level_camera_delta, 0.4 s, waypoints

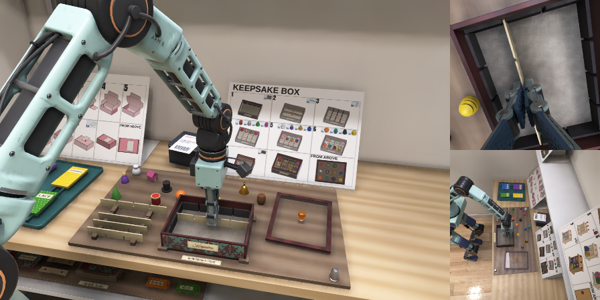R -22 584 703, 0 100 0, -19 0 -98, 1. Base. Camera 626, 1 48 88, 100 -2 0

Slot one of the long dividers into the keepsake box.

R500501500500500500513 B500500500
